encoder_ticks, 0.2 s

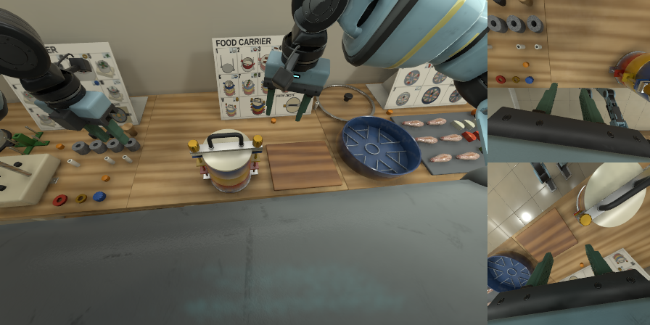R joints 115 35 -81 109 98 -100 -83, 440 -134 273, 0 1 -100, 36 93 1, 62. L joints 110 60 -81 115 94 -98 41, 437 293 233, 0 0 -100, -24 -97 0, 43. Torso joints 456. Base. Head -6 60. Camera 149 -7 555, 49 -5 -87, -10 -99 0
3358,2448,1131,3293,3162,913,1098,62,3301,2731,1123,3356,3113,938,2518,43,456,0,0,2048,1982,2733

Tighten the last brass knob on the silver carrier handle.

3362,2520,1124,3309,3162,914,1075,62,3301,2731,1122,3356,3113,937,2518,43,457,0,0,2048,1983,2732
